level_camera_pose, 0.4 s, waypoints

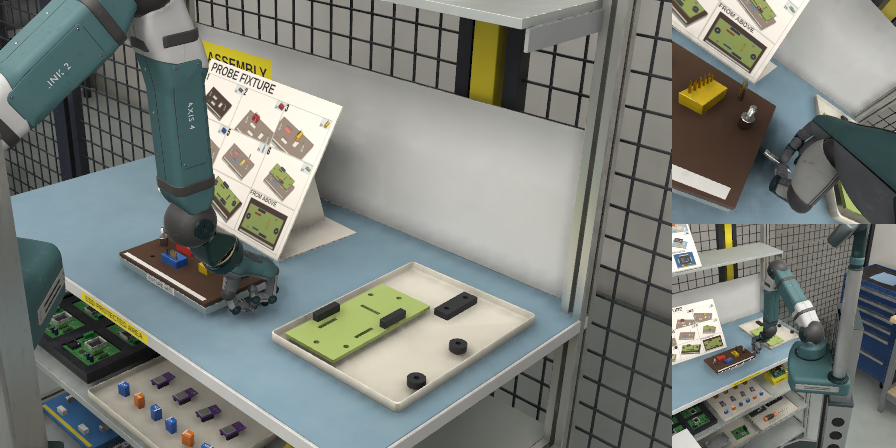R -127 755 1269, -6 99 8, 84 0 54, 0, tips 18 36 106, 19 54 108, 7 43 68. Base. Camera 1608, 1 42 91, 100 -1 0
R468689567494599508584500554000t500500500i500500500m500500500 B500500500

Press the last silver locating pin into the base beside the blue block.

R468691567493599510585500552000t500501499i501498499
